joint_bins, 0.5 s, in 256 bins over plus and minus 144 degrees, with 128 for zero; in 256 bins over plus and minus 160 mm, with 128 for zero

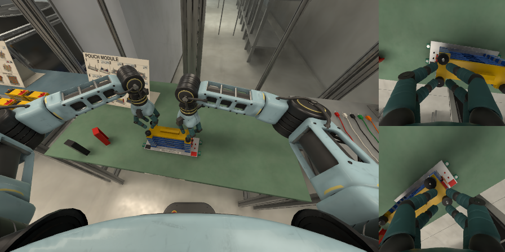R joints 77 17 -82 97 -102 96 35, 425 3 166, -1 -1 -100, -73 -69 1, 14, tips 18 -15 131, 19 15 131, -19 15 131, -19 -15 131. L joints 77 47 -80 104 -99 93 -35, 469 182 167, 0 0 -100, -2 -100 0, 13, tips 18 15 131, 19 -15 131, -19 -15 131, -19 15 131. Torso joints 783. Base. Head 0 54. Camera 127 1 623, 58 0 -82, 0 -100 0

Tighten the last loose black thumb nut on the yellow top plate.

131 128 126 126 130 126 77 32 128 128 128 128 128 128 128 128 128 128 128 128 126 130 130 131 127 129 180 31 128 128 128 128 128 128 128 128 128 128 128 128 128 128 128 128 128 128
